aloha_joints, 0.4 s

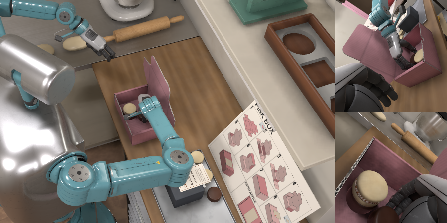R joints 78 19 -99 95 58 -43 24, 442 48 933, 0 0 -100, 46 89 0, 43, tips 15 15 124, 21 74 125, 4 73 125. L joints 68 88 -72 123 107 -38 -50, 409 291 1061, 30 -6 -95, -35 92 -17, 36, tips 15 -21 124, 21 -72 125, 4 -72 125. Torso joints 381. Base. Camera -64 -740 2353, 35 44 -83, 83 -55 6
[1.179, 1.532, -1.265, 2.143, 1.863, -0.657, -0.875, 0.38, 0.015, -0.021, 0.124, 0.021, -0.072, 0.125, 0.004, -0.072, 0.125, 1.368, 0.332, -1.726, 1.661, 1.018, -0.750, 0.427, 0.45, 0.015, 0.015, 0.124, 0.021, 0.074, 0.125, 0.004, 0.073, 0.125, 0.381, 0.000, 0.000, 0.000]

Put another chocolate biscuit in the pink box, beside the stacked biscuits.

[1.179, 1.532, -1.265, 2.143, 1.863, -0.657, -0.875, 0.38, 0.015, -0.021, 0.124, 0.022, -0.073, 0.126, 0.004, -0.073, 0.125, 1.368, 0.332, -1.726, 1.661, 1.018, -0.750, 0.427, 0.49, 0.015, 0.012, 0.124, 0.021, 0.075, 0.125, 0.004, 0.074, 0.126, 0.381, 0.000, 0.000, 0.000]
